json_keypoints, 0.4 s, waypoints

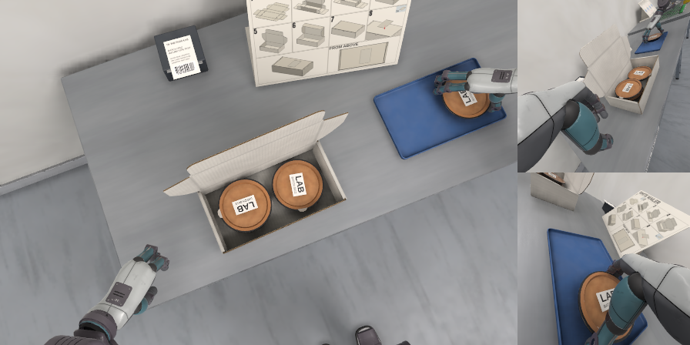R 786 -508 20, 3 1 -100, 70 71 3, 119, tips 21 -22 146, 30 136 149, 6 139 148. L 654 424 193, 0 -11 -99, -78 62 -7, 37, tips 21 -29 153, 30 -87 155, 6 -87 154. Base. Camera 635 189 1079, 17 -7 -98, -39 -92 0
{"right": {"points": [782.8, -509.3, 140.3, 737.4, -557.8, 18.5, 834.5, -458.4, 22.1], "thumb": [21.4, -21.7, 145.8], "index": [29.9, 136.1, 148.8], "middle": [6.0, 139.4, 148.1]}, "left": {"points": [654.0, 437.3, 312.2, 632.1, 442.1, 190.9, 676.6, 406.4, 195.0], "thumb": [21.0, -29.4, 153.1], "index": [30.0, -86.5, 154.5], "middle": [5.5, -87.4, 154.1]}, "base": [0.0, 0.0, 0.000]}

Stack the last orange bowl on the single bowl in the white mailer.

{"right": {"points": [782.9, -509.1, 140.4, 738.2, -556.8, 18.7, 833.8, -459.1, 22.2], "thumb": [21.5, -2.4, 151.6], "index": [29.7, 120.6, 154.0], "middle": [6.0, 131.7, 150.4]}, "left": {"points": [653.9, 437.3, 312.3, 631.9, 442.0, 191.0, 676.5, 406.3, 195.1], "thumb": [21.2, -29.6, 153.1]}, "base": [-0.1, 0.1, 0.000]}
